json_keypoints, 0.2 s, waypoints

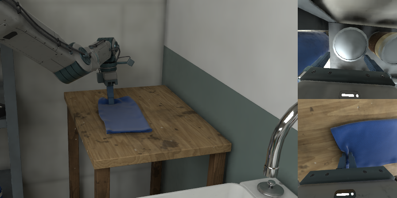R 563 -699 868, -13 -6 -99, -99 9 12, 8. L 684 464 980, 0 0 -100, 0 -100 0, 110. Camera -880 -326 1439, 88 -32 -35, -33 -94 4
{"right": {"points": [577.6, -691.4, 986.4, 576.4, -700.0, 865.9, 548.7, -697.4, 869.2]}, "left": {"points": [684.6, 464.0, 1099.9, 684.4, 399.0, 979.9, 684.4, 529.0, 979.9]}}

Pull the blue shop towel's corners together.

{"right": {"points": [570.9, -691.6, 990.7, 566.8, -699.2, 870.4, 543.0, -697.0, 873.5]}, "left": {"points": [684.6, 463.3, 1100.2, 684.6, 398.3, 980.1, 684.6, 528.3, 980.2]}}
